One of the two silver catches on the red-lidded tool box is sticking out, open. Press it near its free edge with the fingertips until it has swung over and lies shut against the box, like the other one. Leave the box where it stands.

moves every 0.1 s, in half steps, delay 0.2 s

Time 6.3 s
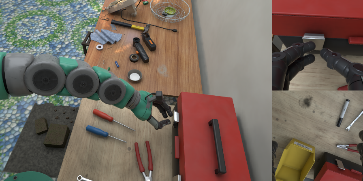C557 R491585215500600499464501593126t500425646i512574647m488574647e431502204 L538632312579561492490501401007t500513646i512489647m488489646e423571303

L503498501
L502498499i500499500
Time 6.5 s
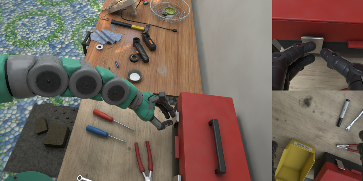C557 R491585215500600499464501593126t500425646i512574647m488574647e431502204 L539632311578562492490501401006t500513646i512489646m488489646e425572301

hold
L494494501t500505500i500492501m500494500
L480488504t500511500i500485500m500489500
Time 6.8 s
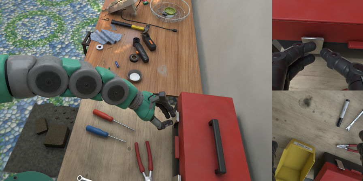C557 R491585215500600499464501593126t500425646i512574647m488574647e431502204 L539632311579561493490501401006t500513646i512489646m488489646e425572301

L460478506t500516500i500482500m500484500e460468519
L442472506t500518500i500482500m500482500e444456530
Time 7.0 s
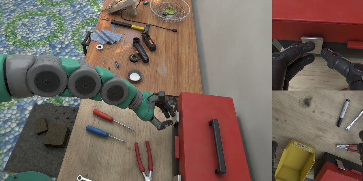C557 R491585215500600499464501593126t500425646i512574647m488574647e431502204 L538631311579561493490501401011t500515646i512486647m488486646e424571302

L432462505t500518500i500483500m500481500
L427450508t500518500i500483500m500481500
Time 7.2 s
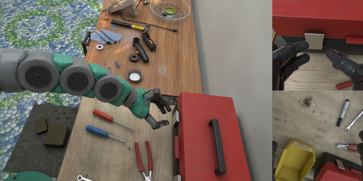C557 R491585215500600499464500593126t500425646i512574647m488574647e431502204 L534629312579561493490501401032t500525646i512475646m488477647e420568304

L425444504t500519500i500482500m500481500
R500500500 L436444507t500519500i500481500m500481500
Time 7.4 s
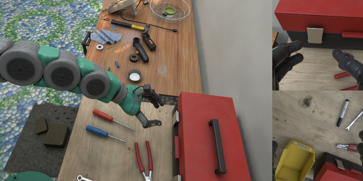C557 R491585215500600500464500593126t500425646i512574647m488574647e431502204 L526625313579560493491501400053t500535646i512465647m488466647e413562308

L449458507t500518500i500481500m500481500
L472478504t500519500i500482500m500482500
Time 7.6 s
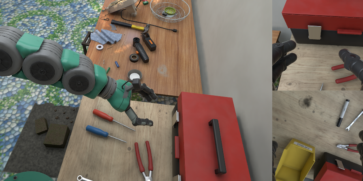C557 R491585215500600499464500593126t500425646i512574647m488574647e431502204 L519619313580560494491502400075t500547646i512455647m488455647e406554313

R500500500 Lt500519499i500486500m500485500
Lt500515499i500486499m500486499
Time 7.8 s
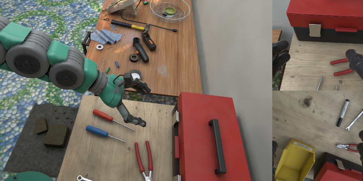C557 R491585215500600499464500593126t500425646i512574647m488574647e431502204 L514615313579561493490502400098t500558646i512443647m488443647e401548316

Lt500507499
Lt500503500
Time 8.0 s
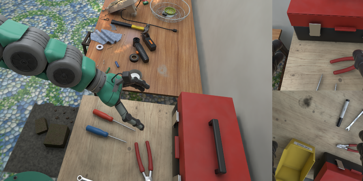C557 R491585215500600499464501593126t500425646i512574647m488574647e431502204 L514614314579561493490501400120t500570646i512434647m488433647e400547317

hold
L498500501
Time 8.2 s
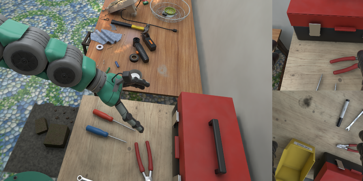C557 R491585215500600499464501593126t500425646i512574647m488574647e431502204 L514614314579561493490501401126t500575645i512427646m488427646e400548317

hold
hold
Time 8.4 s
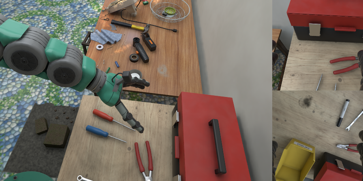C557 R491585215500600499464501593126t500425646i512574647m488574647e431502204 L514614314579561493490501401126t500576646i512426646m488426646e400548317

hold
hold
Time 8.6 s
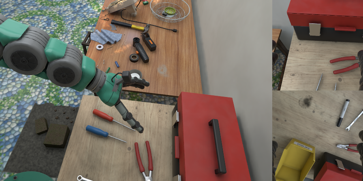C557 R491585215500600499464501593126t500425646i512574647m488574647e431502204 L514614314579561493490501401126t500576646i512426646m488426646e400547317

hold
hold
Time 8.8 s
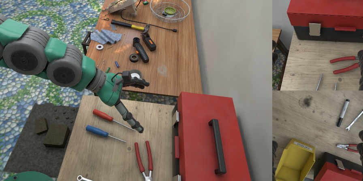C557 R491585215500600499464501593126t500425646i512574647m488574647e431502204 L514614314579561493490501401126t500576646i512426646m488426646e400547317

hold
hold
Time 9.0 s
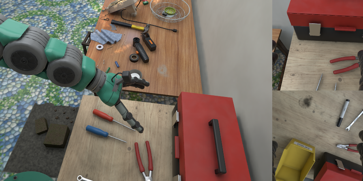C557 R491585215500600499464501593126t500425646i512574647m488574647e431502204 L514614314579561493490501401126t500576646i512426646m488426646e400547317

hold
hold
